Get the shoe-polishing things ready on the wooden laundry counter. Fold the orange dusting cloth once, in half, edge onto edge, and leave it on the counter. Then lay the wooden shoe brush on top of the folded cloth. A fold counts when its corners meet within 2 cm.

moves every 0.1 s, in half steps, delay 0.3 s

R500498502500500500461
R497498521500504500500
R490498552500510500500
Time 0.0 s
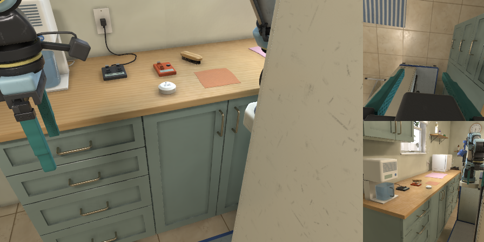C535 R447570330500600500467500594080e521485375

R484498582500516500500
R482498599500522500500
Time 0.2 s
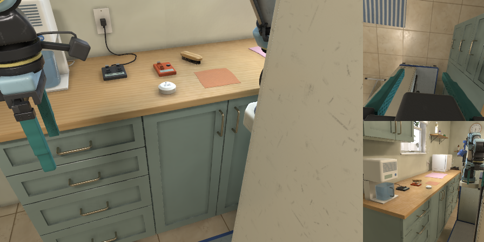C535 R447570331500600500467500595076e521485375

R486500606500524500500
R490498613500524500500
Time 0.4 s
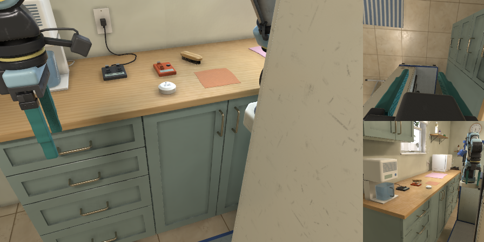C535 R446570335500600500470500596062e522484377

R496498612500524500500
R498500615500524500500
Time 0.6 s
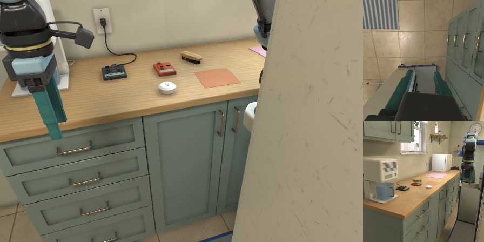C535 R444570345500600500478500598044e523483380

R504500612500524500500
R508500613502524500500
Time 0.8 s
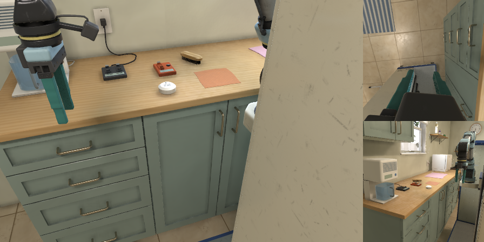C535 R442570361500600500489500599041e524482384

R514500612502526500500
R518500611500526500500
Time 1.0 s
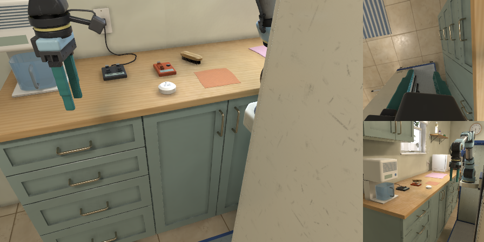C535 R442570373500600499498501600041e526480388

R522500612500526500500
R526502611500526500500
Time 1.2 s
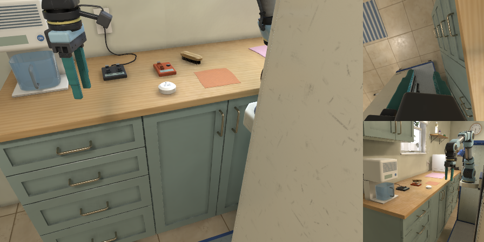C535 R444570385500600500507500600041e528479391

R530502608502526500500
R533502607502526500500
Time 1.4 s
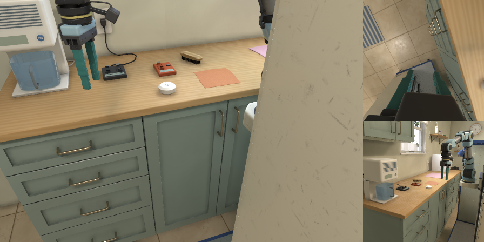C535 R446570396500600499517501599041e530478394

R537504606500528500500
R542506607500528500500
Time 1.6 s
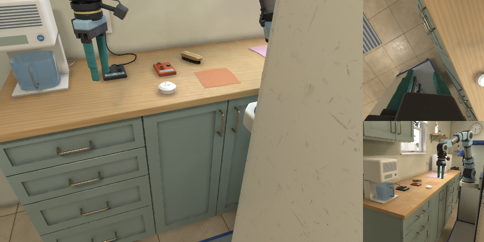C535 R449571408500600499527501596041e532477397

R545506604502528500500
R551506601502528500500
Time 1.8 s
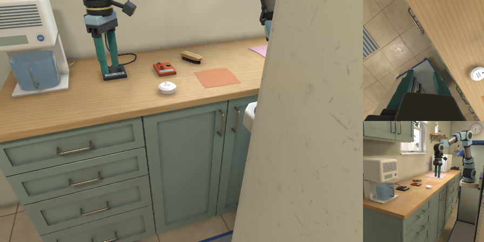C535 R451571417500600500533500594041e534477400

R552508599500528500500
R556510598500528500500
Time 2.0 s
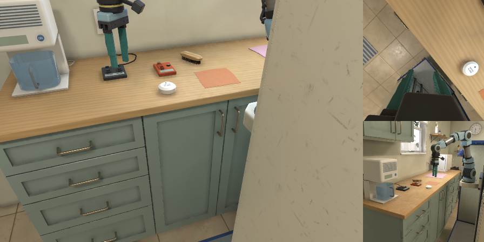C535 R456572428500600499543501590041e535476402

R559512595502528500500
R563512592502528500500
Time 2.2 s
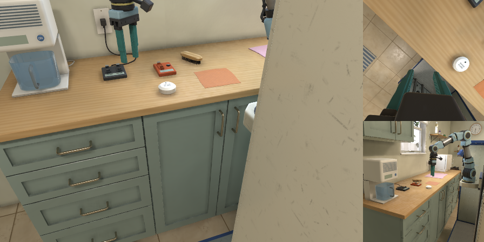C535 R462573442500600500555500584041e537476405

R566514589500528500500
R568518589500528500500
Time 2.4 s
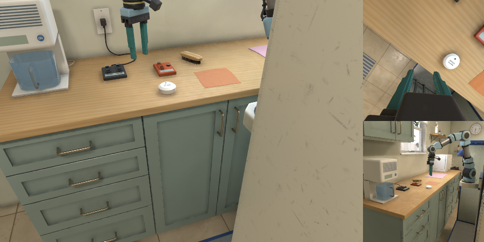C535 R469574452500600499563501577041e538476407

R571520584502528500500
R574524579502528500500
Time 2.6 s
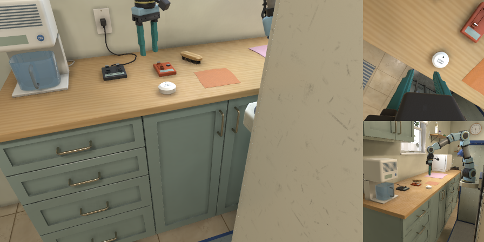C535 R475576462500600500571500570041e539476409

R578528576500526500500
R579532574500526500500
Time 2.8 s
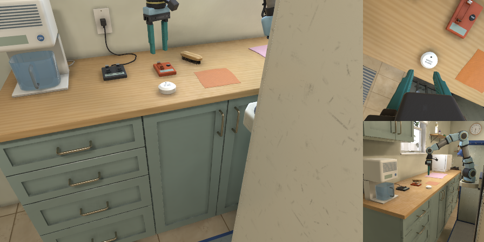C535 R483578471500600500578501562041e539476412

R580536568500526500500
R583542563502528500500
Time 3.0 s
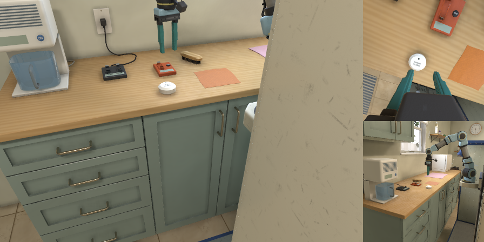C535 R491581479500600500584500554041e540477415

R579552555502526500500
R573558549500522500500
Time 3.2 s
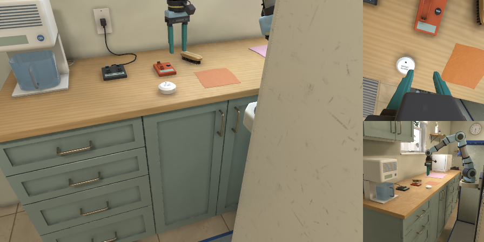C535 R499584487499600500589501546041e539478418

R560562535500516498500
R542562523500512498500
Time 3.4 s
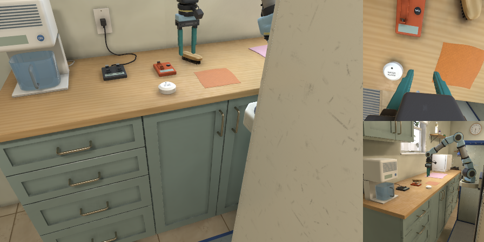C535 R508589494499600500593501536041e539479422

R524544513
R509520504
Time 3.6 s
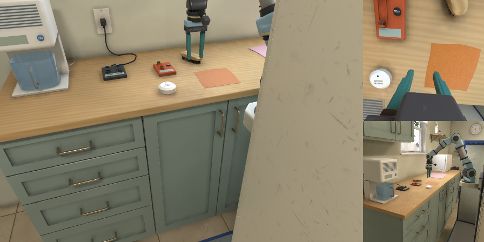C535 R516596499500600499596501529041e538481427

R502502500502500501500
hold
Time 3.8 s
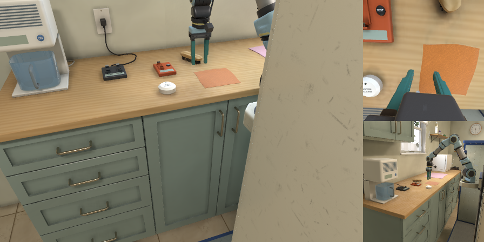C535 R519603501500600499597500525041e536483432

hold
hold
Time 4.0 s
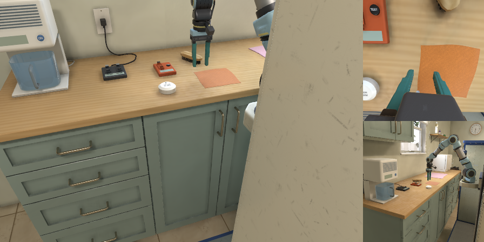C535 R520604501500600499597500525041e535484433

hold
hold
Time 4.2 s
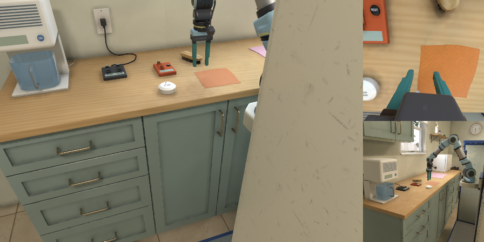C535 R520604501500600500597500525041e536484433

hold
R500498498
hold
R500498500
hold
R500504500
R499522502
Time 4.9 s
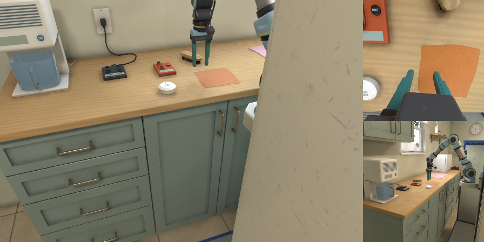C535 R520604501500600500597500525041e536483433

R499540504
R499546504
R499542504
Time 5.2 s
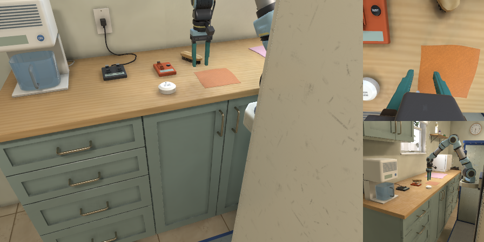C535 R520604501500600500597500525041e536484433

R500534502
R500524500
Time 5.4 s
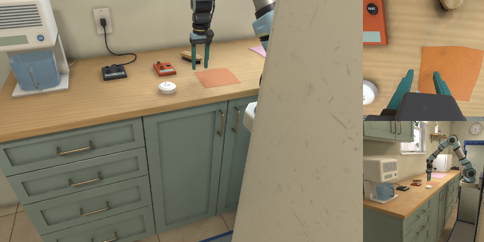C535 R519608501500600500597500525041e534485436

hold
R500502500
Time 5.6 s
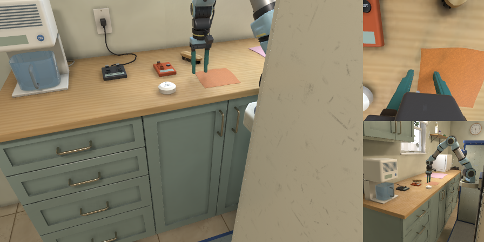C535 R519613502500600500597500525041e532487438

hold
hold
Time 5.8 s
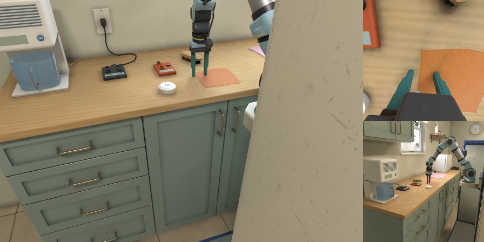C535 R519616502500600500597500525041e531489440

R502502500
R502504500
hold
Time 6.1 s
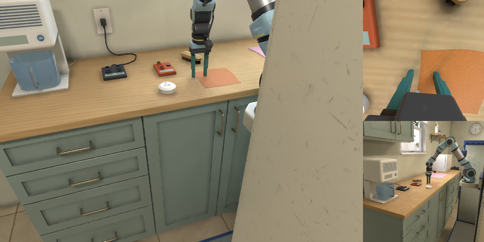C535 R519616502500600500597500525041e531489440

hold
R500502500500500500460
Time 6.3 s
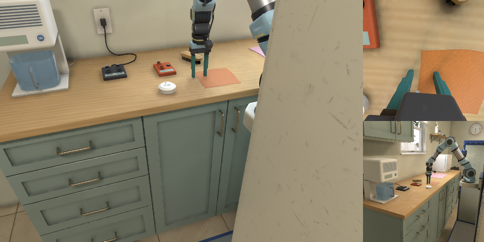C535 R519617502500600500597500525041e531489440

R500504500
hold
hold
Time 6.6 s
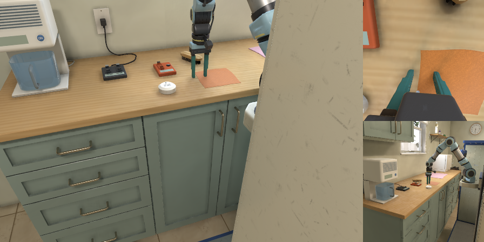C535 R519617502500600500597500525041e531489440

hold
R499504496
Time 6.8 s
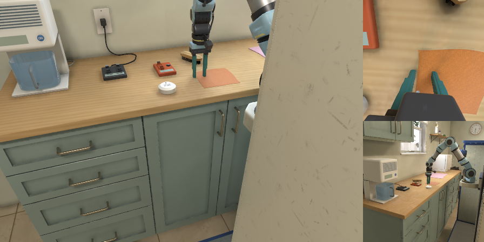C535 R519617502500600500597500525029e531489440

hold
hold
